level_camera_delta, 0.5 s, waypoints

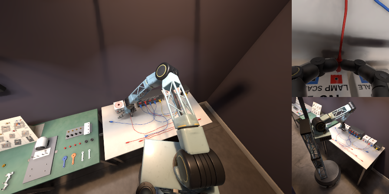R -193 1060 572, -14 98 14, -94 -8 -34, 3, tips 0 -17 157, 30 128 154, 0 10 159, -30 126 156. Base. Head 6 53. Camera 1993, 0 80 60, 100 0 0

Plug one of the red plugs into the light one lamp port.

R501505505501500500497t500515491i500500500m500475482r500500500 B500500500
